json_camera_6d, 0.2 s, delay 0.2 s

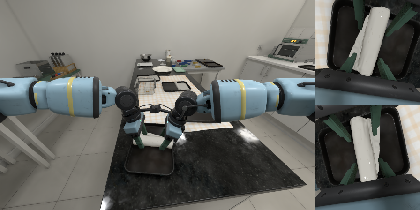R 23 154 458, -36 77 52, 9 -53 85, 62. L -64 149 465, 24 84 50, -9 53 -84, 62. Base. Head 0 35. Camera 412, 0 -82 -57
{"right": {"position": [0.023, 0.154, 0.458], "rotation": [-0.928, -0.354, -0.118, 0.093, -0.525, 0.846], "gripper": 0.062}, "left": {"position": [-0.064, 0.149, 0.465], "rotation": [0.967, -0.153, -0.203, -0.094, 0.529, -0.844], "gripper": 0.062}, "base": [0.000, 0.000, 0.000], "head": [0.001, 0.612]}

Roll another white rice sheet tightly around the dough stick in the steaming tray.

{"right": {"position": [0.023, 0.154, 0.458], "rotation": [-0.928, -0.354, -0.118, 0.093, -0.526, 0.846], "gripper": 0.059}, "left": {"position": [-0.064, 0.148, 0.464], "rotation": [0.967, -0.153, -0.203, -0.094, 0.529, -0.844], "gripper": 0.059}, "base": [0.000, 0.000, 0.000], "head": [0.002, 0.612]}
